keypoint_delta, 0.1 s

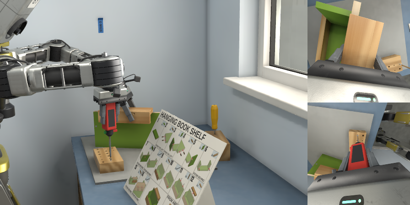R -173 403 1534, -10 99 14, -83 -1 -55, 42. L -98 453 1774, 41 91 -7, -19 1 -98, 76. Base. Camera 613, -1 22 98, 100 3 0

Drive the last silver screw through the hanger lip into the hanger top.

R501502502491500495507500506 L500500500508500541492500462 B500500500
